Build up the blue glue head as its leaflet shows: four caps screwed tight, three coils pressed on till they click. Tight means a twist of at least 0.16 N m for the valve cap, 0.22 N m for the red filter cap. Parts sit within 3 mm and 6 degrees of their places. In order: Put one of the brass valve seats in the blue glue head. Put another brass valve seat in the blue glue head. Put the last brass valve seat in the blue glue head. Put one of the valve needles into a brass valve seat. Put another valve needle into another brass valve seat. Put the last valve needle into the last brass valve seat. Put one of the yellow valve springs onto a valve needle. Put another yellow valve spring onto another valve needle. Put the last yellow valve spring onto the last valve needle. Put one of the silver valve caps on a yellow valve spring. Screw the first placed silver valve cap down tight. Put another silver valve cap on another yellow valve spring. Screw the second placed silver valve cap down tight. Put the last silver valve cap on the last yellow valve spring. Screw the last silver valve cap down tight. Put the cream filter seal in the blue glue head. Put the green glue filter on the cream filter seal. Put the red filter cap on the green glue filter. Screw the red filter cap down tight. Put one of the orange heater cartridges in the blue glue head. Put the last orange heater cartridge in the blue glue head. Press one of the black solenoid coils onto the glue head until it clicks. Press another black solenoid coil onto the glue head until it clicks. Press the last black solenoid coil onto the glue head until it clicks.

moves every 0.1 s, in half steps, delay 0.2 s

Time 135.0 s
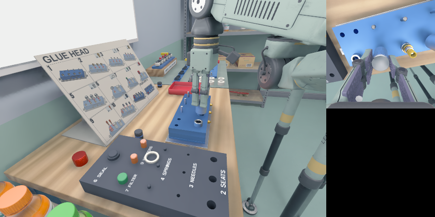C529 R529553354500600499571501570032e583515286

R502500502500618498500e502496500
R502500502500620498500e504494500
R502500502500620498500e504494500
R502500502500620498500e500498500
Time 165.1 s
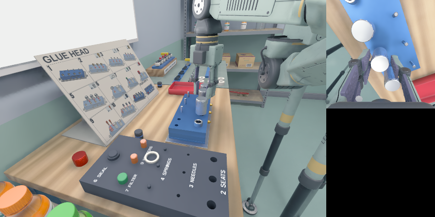C529 R534553370500600500416500555041e577505291

R500500500500428500500e502496500
R500500498500472500500
hold
hold
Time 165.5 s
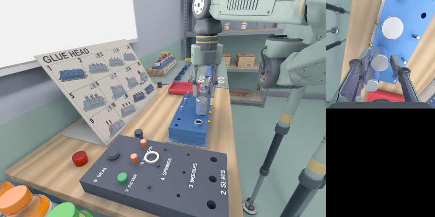C529 R534553369500600500400500497034e577504291

hold
R500500500500504500500
R500500500500540500500
R500500500500588500500
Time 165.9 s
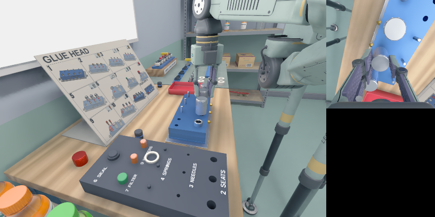C529 R534553369500600500400500497032e577504291

R500500500500612500500e455558492
R500500500500618500500e476530499
R500500502500616500500e498502500
R500500502500616500500e504494500
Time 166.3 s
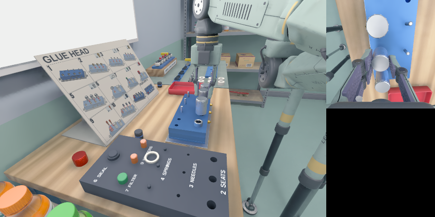C529 R534553369500600500419500559032e570515289

R500500502500616500500e500500500
R500500502500618500500e496504500
R500500502500618500500e494504501
R500500502500618500500e496502501
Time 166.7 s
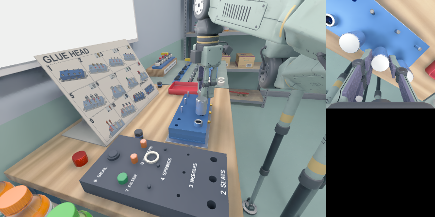C529 R535553369500600500495500600032e570515289

R500500502500618500500e498500502
R500500502500620500500e500498502
R500500502500616500500e498500502
R500500502500616500500e502496500
